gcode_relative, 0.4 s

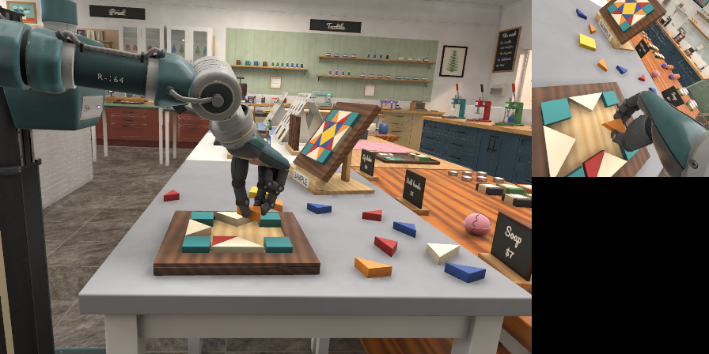R 504 -363 69, 0 0 -100, 73 68 0, 17, tips 15 30 124, 24 63 125, 6 62 125, -10 41 57, -22 41 52. Base. Camera 472 -978 261, 8 97 -22, 100 -7 5

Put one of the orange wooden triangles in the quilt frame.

G91 G1 X0.0 Y-24.1 Z-10.1 A-0.3 B-0.2 C2.7 S2.6
M100 (little) -0.6 1.7 -1.5
